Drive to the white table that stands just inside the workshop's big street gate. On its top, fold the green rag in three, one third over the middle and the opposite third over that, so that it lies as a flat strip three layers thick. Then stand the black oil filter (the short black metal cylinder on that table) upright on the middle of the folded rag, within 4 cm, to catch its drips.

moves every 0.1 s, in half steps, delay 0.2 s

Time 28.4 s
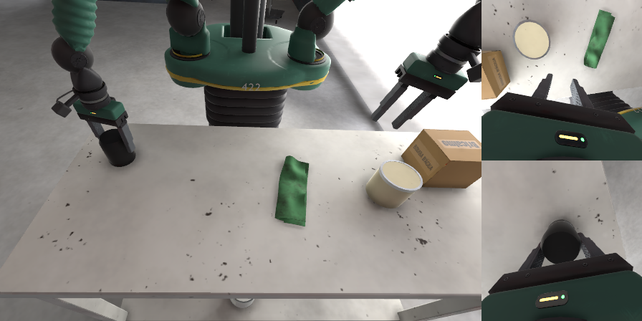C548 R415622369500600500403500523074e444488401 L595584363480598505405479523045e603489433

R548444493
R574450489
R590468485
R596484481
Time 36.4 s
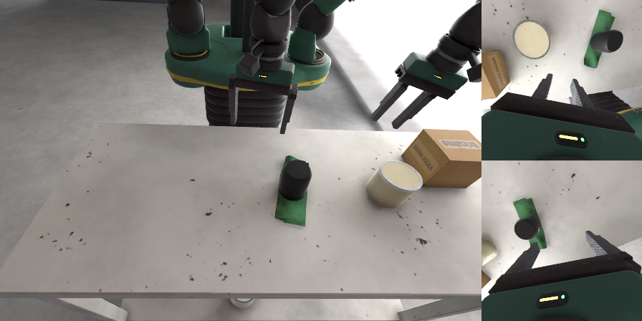C548 R514587358500600500403500523110e472481413 L595584363480598505405479523045e603489433

hold
hold
hold
hold
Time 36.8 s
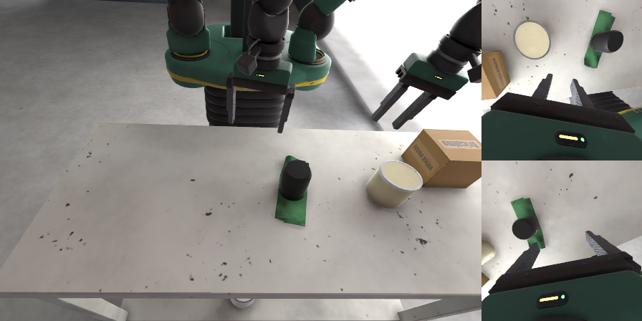C548 R514587358499600500403499523110e472481413 L595584363480598505405479523045e603489433

hold
hold
hold
hold
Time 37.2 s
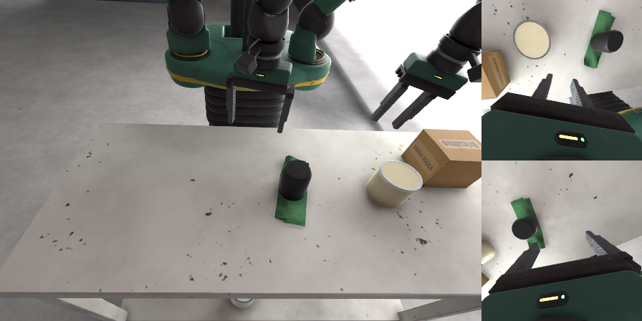C548 R514587358499600500403499523110e472481413 L595584363480598505405479523045e603489433

hold
hold
hold
hold
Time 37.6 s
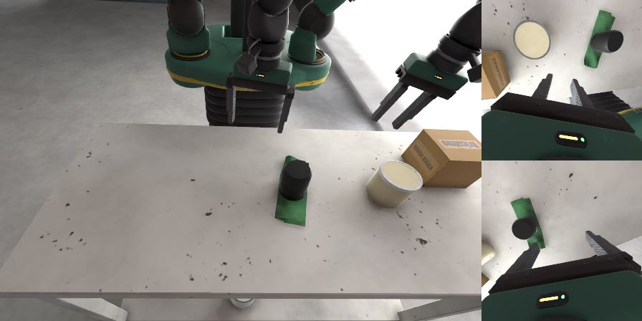C548 R514587358499600500403499523110e472481413 L595584363480598505405479523045e603489433

done
